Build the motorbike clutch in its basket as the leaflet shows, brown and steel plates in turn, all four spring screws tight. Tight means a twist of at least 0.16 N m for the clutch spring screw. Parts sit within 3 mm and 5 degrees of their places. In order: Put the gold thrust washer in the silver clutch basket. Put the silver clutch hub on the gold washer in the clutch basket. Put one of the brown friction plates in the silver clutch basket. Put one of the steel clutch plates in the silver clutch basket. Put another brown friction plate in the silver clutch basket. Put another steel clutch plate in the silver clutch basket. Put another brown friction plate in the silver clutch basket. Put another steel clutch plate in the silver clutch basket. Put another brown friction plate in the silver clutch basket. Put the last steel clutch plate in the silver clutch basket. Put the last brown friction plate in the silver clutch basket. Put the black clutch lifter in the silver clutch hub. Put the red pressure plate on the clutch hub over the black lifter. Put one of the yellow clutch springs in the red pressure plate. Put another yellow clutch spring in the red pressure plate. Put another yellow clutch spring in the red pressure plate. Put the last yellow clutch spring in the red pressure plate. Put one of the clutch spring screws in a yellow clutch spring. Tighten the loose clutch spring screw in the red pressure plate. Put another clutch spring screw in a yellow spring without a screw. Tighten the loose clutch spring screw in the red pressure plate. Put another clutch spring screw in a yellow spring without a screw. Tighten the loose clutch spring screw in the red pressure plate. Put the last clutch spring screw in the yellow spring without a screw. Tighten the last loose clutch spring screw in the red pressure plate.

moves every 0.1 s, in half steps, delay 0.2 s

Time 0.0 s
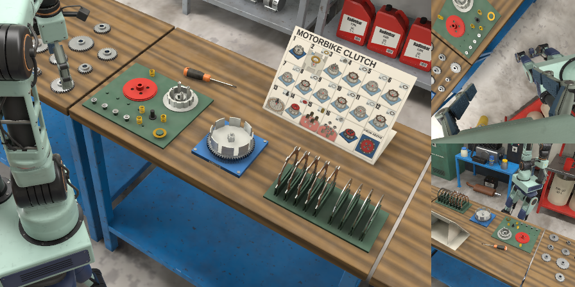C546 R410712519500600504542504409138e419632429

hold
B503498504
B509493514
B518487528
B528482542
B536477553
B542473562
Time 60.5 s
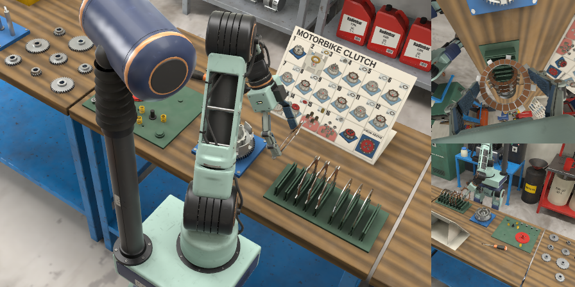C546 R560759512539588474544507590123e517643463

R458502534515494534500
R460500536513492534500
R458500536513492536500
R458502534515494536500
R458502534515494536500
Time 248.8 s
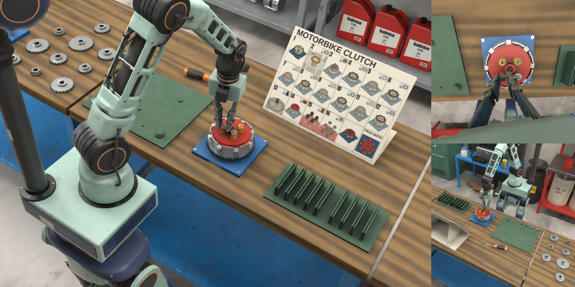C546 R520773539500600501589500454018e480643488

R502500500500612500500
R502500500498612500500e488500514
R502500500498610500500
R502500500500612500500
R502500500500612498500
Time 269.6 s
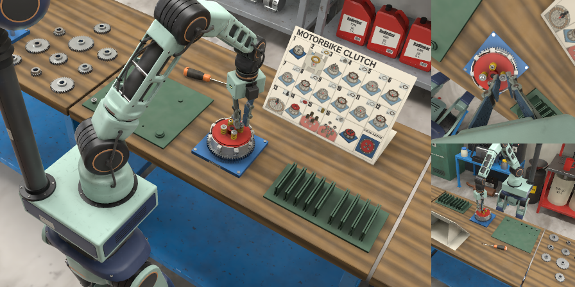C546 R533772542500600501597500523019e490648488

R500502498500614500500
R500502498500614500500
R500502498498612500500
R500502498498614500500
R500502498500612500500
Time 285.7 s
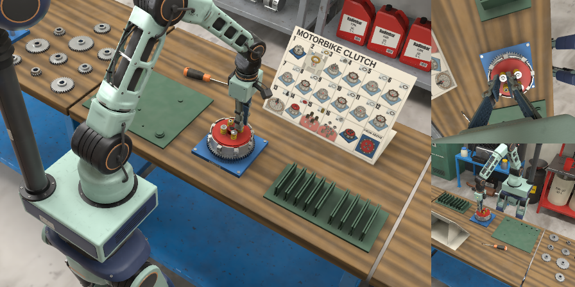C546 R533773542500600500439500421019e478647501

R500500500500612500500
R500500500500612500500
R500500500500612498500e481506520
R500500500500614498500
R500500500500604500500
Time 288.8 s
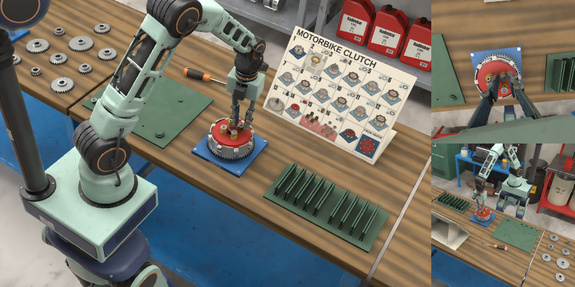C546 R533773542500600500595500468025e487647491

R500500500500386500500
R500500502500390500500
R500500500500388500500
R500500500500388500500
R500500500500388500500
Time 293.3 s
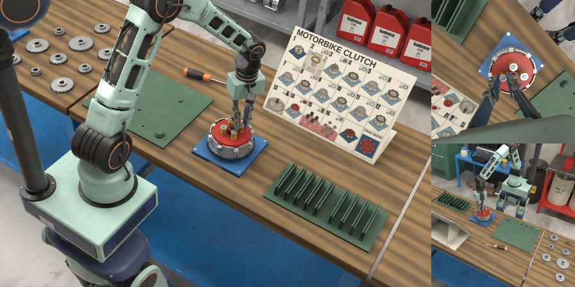C546 R533773542500600500404500473019e475648505

R500500500500570500500
R500500500500556500500
R500498500500542498500
R500498500500532498500
R500498500500522500500
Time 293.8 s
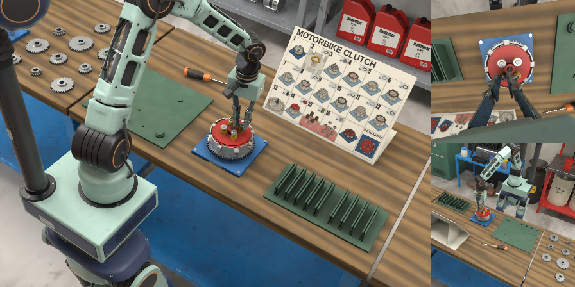C546 R533773542500600501411499546019e471650510

R500498500500516500500
R500498500500512500500
R500500500500510500500
R500500500500510500500
R500500500500510500500
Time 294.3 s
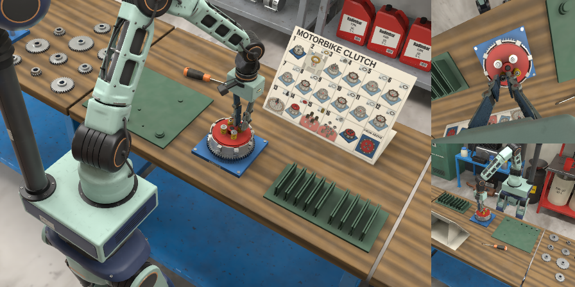C546 R533773542500600500422500563019e469650511

R500500500500508500500
R500498500500508500500
hold
hold
hold
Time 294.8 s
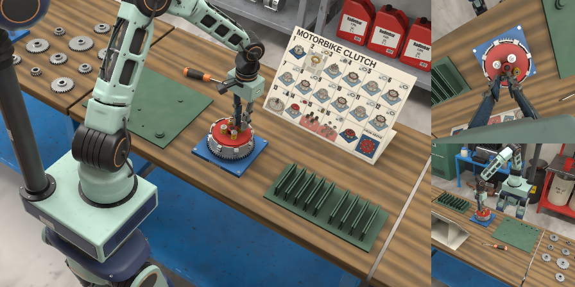C546 R533773542500600500427500569019e469650512

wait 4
R500498500500502500514
R500498500500502500507
hold
hold
R500500500
hold
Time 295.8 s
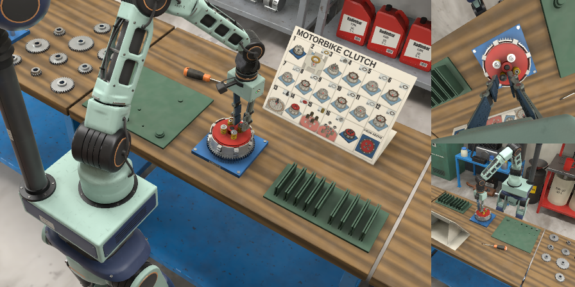C546 R533773542500600500428500570026e469650512

hold
hold
hold
R500502498
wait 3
R489472504500494500500
R474450511500486500500
R441462521500466500500
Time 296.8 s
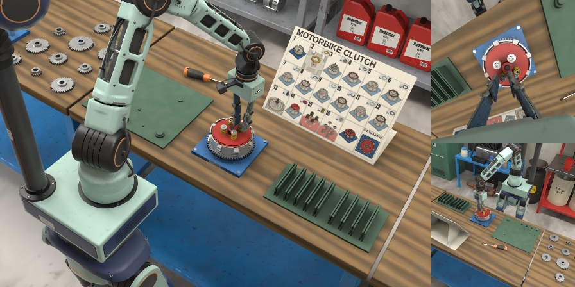C546 R532771542500600500427500568026e467649511

R412492531500444500500
R401508535500428500500
R401510535498420500500
R399510535498418500500
R397510538500418502500
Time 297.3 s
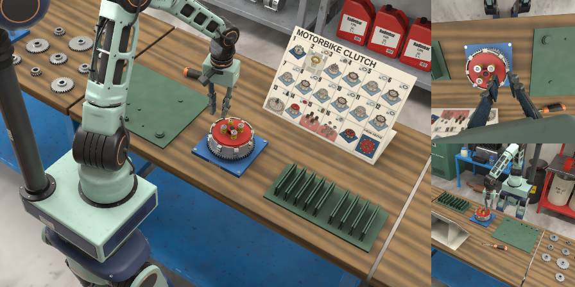C546 R510767550501600500402501521026e458643504

R399510535500418502500
R401510535500418502500
R397510536500416502500
R399510537500418500500
R399510537500418500500
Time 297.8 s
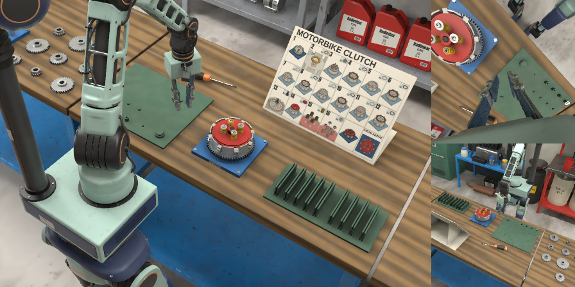C546 R484770559500600500413500451026e452641502

R399510535500418502500
R399510535500418502500
R401510535500420502500
R399510535500418500500
R403510535500420500500
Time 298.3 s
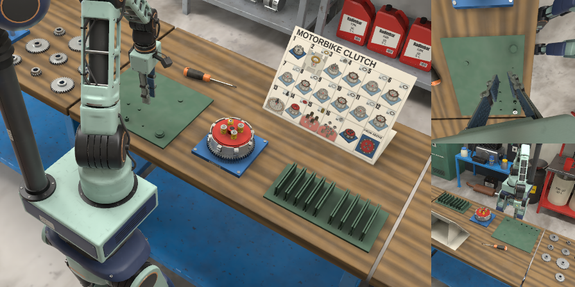C546 R456773569501600500474500403026e447642505

R399510535500418502500
R399510537500418502500
R401510537500420500500
R403512535500422500500
R410522531500434502500
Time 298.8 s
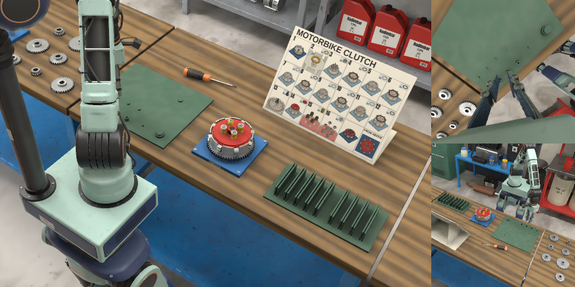C546 R428776579501600500550500413026e441647512

R424532527500450502500
R454538517500474502500
R481540508500490502500
R498528500
R500514500
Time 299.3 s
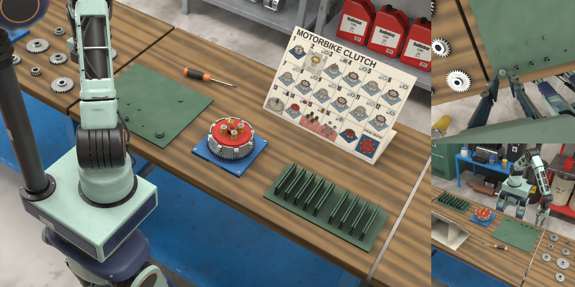C546 R409783585501600500583499445026e435656523

hold
hold
hold
hold
R502512500500500500504
R502524500
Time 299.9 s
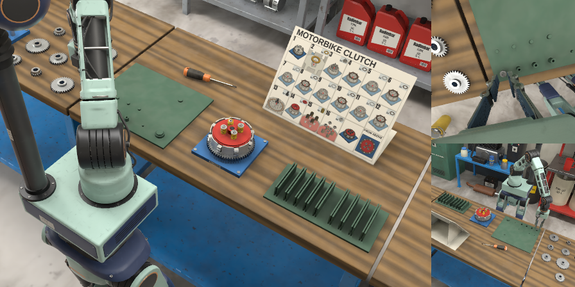C546 R409786585500600500584500445026e435658525

R502530500e503514516
R500528500e503514514
R500518500e500508508
Re498502502
hold
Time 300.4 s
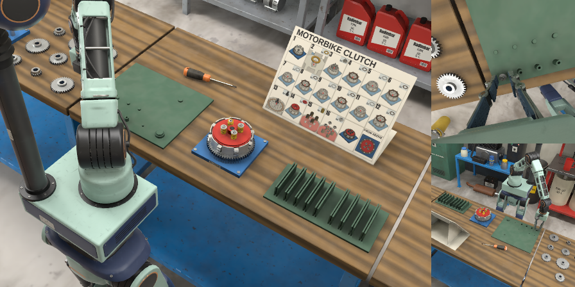C546 R410793586500600500584500445030e435661528

hold
R500500500502500500471
hold
hold
hold
hold
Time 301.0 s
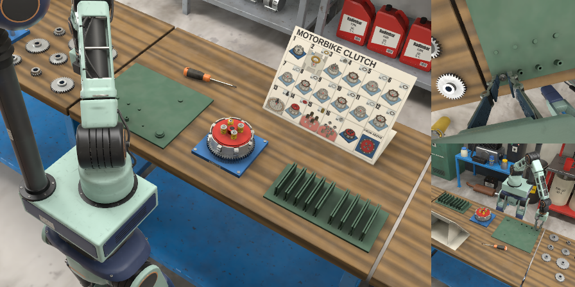C546 R410793586500600501584500445020e434661528

hold
hold
hold
R500470500
R504438499500496500500
R519422492498482500500
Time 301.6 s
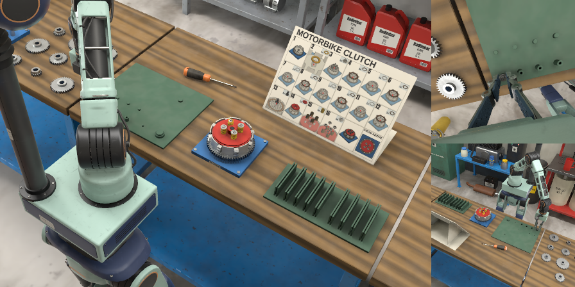C546 R410792585500600501584500445019e434661528

R540428484498464500500
R567448477498444500500
R590470469498428498500
R597484465498420498500
R599488465500416500500
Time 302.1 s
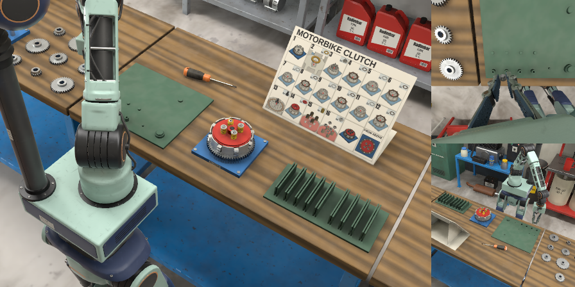C546 R421775581500600501597500476019e443651518

R599488463500418500500
R599488465498418498500
R597488465498418498500
R599488465498416498500
R601488463500416500500
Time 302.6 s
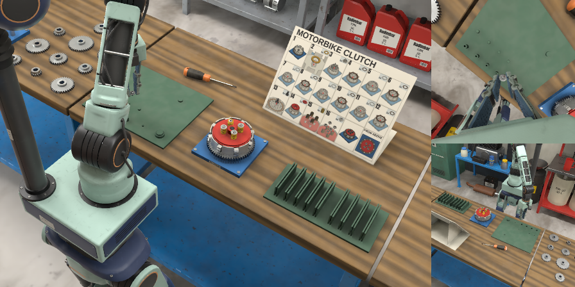C546 R448771572500600501586500551019e459645507

R599488465500418500500
R599488465500416498500
R597490465500418498500
R597490465500418498500
R599488465498416500500e551508456
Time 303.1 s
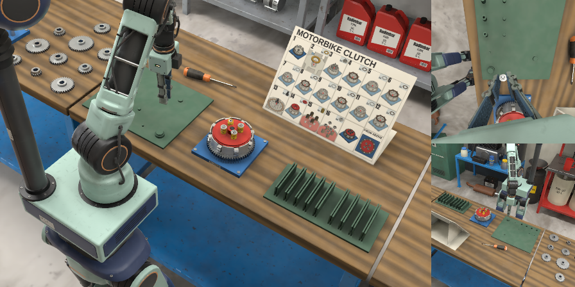C546 R475768562500600501524499597019e473642494

R597488465498418500500e553510455
R597490465500420498500
R599488465502418498500
R597490465500420500500
R595494466500432500500
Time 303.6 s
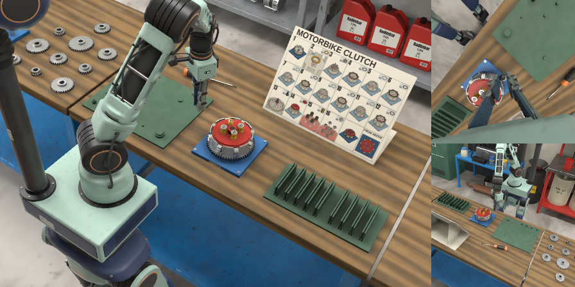C546 R503765552500600501449499586019e486644482

R584504470500448498500
R552518482500470498500
R521530492500488498500
R506526499
R500512500
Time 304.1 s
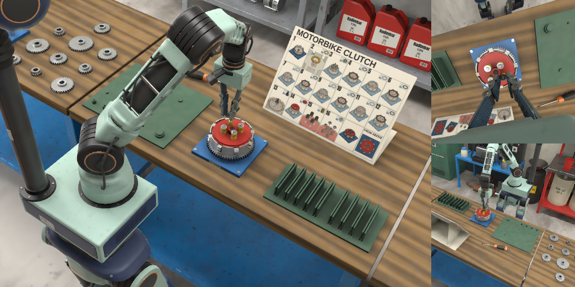C546 R523766544500600501415499553019e498650473

R500504500
hold
R500500500
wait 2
R503500504
R505502507
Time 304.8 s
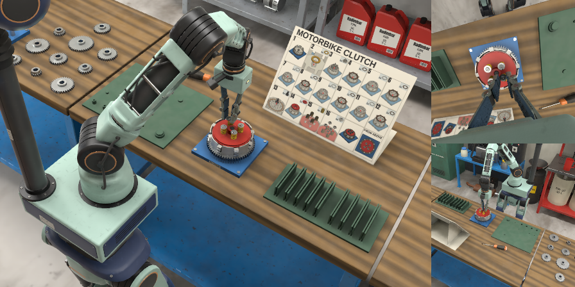C546 R524769544500600501415500552019e500651474

R506502509
R506502509
R504502509
R503506506
R502510502
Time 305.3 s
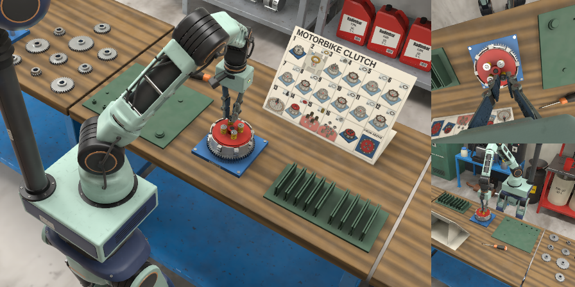C546 R525769546500600501415500552019e501652475

R500510500
R498510500
R500510500498500500500
R500508500
hold
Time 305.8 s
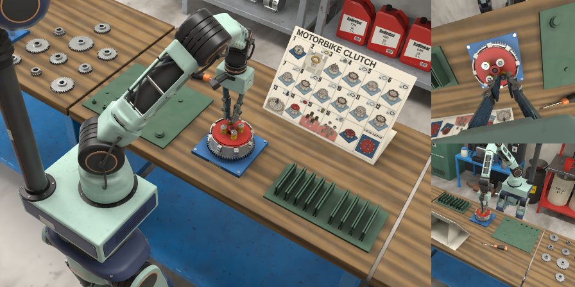C546 R525771547500600501415500552019e502653477

hold
R500504498500548500500
R500504498500596500500
R500504500500610500500
R500504500498612500500
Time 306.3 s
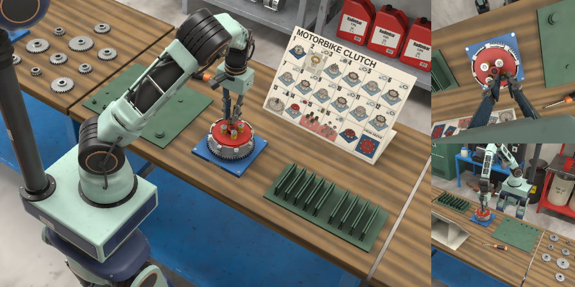C546 R525772547500600500423500564019e501653478

R500504500498614500500
R500504498500614500500
R500504498500614500500
R500504500498616500500
R500504500498614500500
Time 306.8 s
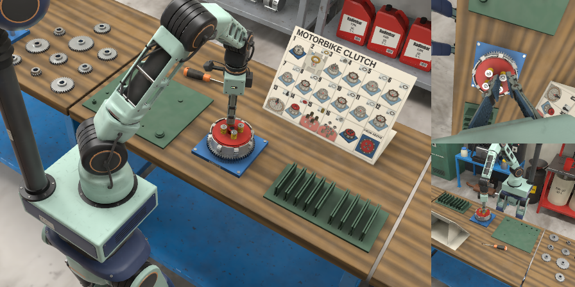C546 R525772547500600501517499599019e493649484

R500504498498616500500
R500504498500614500500
R500504500500614500500
R500504500498614500500
R500504500498616500500
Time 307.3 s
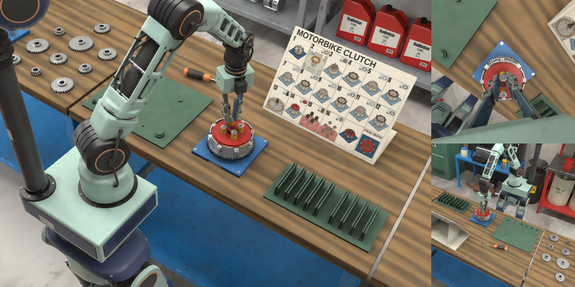C546 R525772547500600501595500532019e486647490

R500504500500616500500
R500504500500614500500
R500504500500614500500e485500515
R500504500500614500500
R500502500500614500500
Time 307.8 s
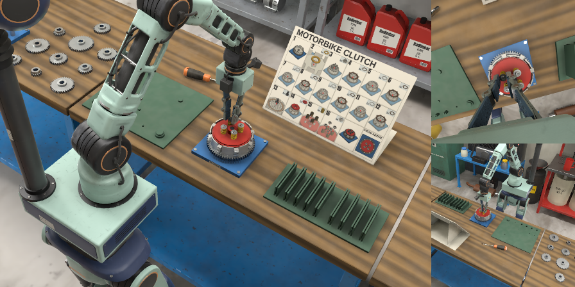C546 R525772547500600500574500432019e480646496

R500502500500614500500
R500502500500616500500
R500502500500612500500
R500502500500614500500
R500502500500614500500
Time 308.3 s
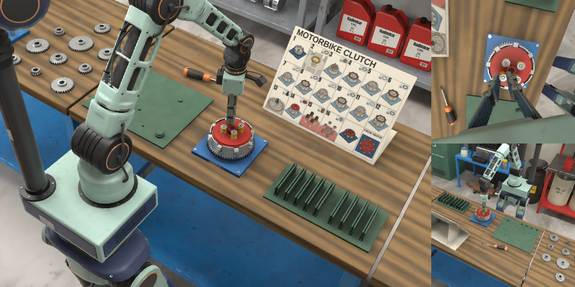C546 R525772547500600500475500403019e475646501

R500502500500614500500
R500502498500612500500
R500502500500612498500
R500502500498612500500
R500502500498612500500
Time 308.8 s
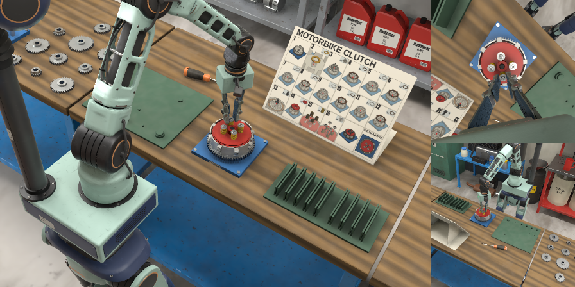C546 R525772547500600501403500476019e469647506

R500502498500604498500
R500502498500564498500
R500502500500522500500
hold
hold
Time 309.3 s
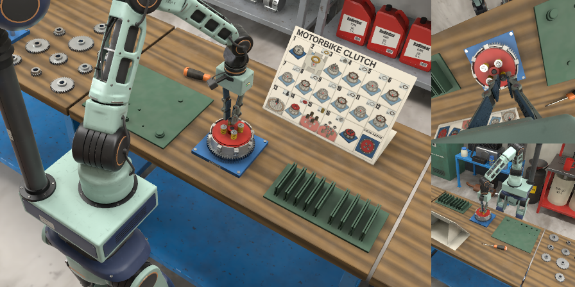C546 R525772547500600501422500562019e464649512

R500502500498494500515
R500502500498484500506
R500502498500446500500
R500500500500408500500
R502498500500392500500
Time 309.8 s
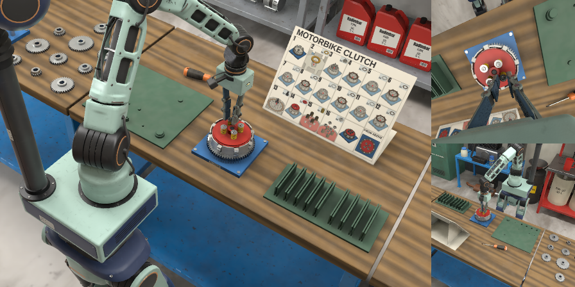C546 R525773547500600500420500560026e464650513

R500500500500388502500
R500500500500390502500
R500500500500388500500
R500500500500386500500
R500500500500388500500
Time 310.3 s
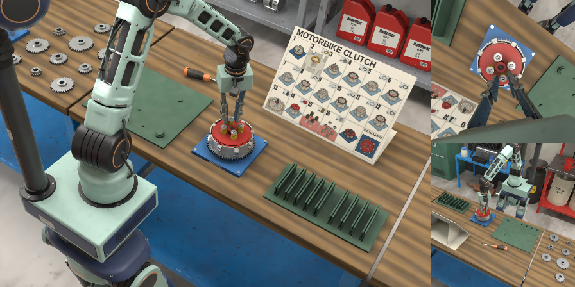C546 R525773547500600500410500457025e471647506

R500500500500390502500
R500500500500388502500e528496474
R500500500500386502500
R500500500500390500500
R500500500500388500500
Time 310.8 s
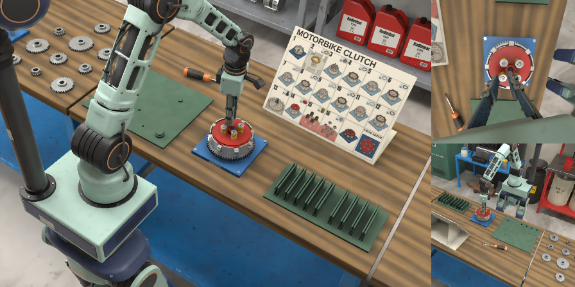C546 R525773547500600500484500401025e476646501

R500500500500390500500
R500500500500388502500
R500502500500388502500
R500502500500388500500
R500500500500390500500
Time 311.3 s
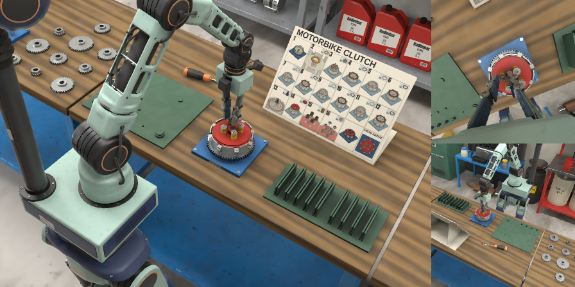C546 R525772547500600500578500438025e481646495

R500500500500388500500
R502500500500388500500
R500500500500388500500
R500500500500388502500
R500500500500388502500
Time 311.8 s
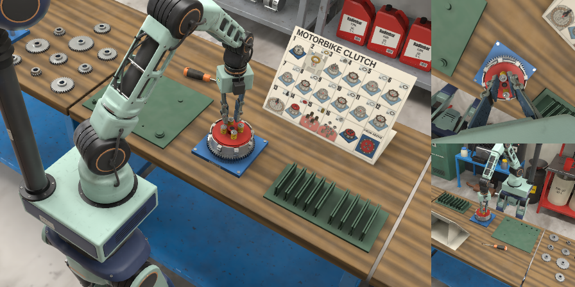C546 R525773547500600500592500538025e487647490

R500500500500388500500
R500500500500388500500
R500500500500386500500
R500500500502388500500
R500500500500390502500e533518471
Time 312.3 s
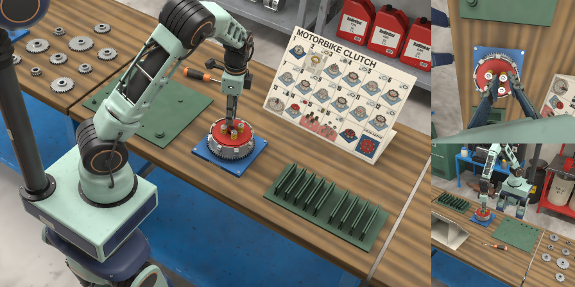C546 R525772547500600500512500599025e494649485

R500502500500388502500
R502502500500396500500
R500500500500436500500
R498500500
R500500500502498500500
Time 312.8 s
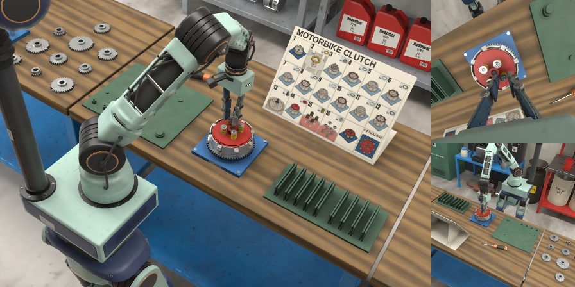C546 R525773547500600500420500560025e502654478

hold
hold
R500500500500504500475
R500500500498516500500
R500500500498554500500
